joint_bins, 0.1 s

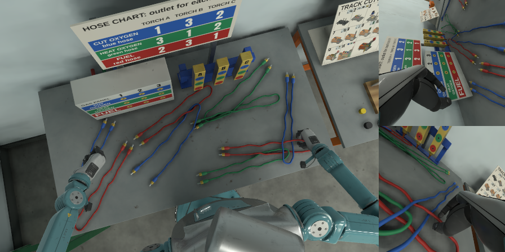R joints 120 122 -146 127 35 -37 40, 304 -443 18, 6 4 -100, 99 -14 5, 6, tips 15 32 125, 16 62 125, 6 44 74. L joints 10 129 -26 127 -19 3 77, 444 397 257, 57 31 -76, -47 88 0, 9, tips 15 -29 125, 15 -63 126, 6 -44 75. Torso joints 349. Base. Camera 264 85 1274, 18 -5 -98, -26 -96 0

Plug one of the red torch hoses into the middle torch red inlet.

128 128 128 128 128 128 128 18 128 128 128 128 128 128 128 128 128 128 128 128 128 128 128 128 26 128 128 128 128 128 128 128 128 128 128 128 128 128
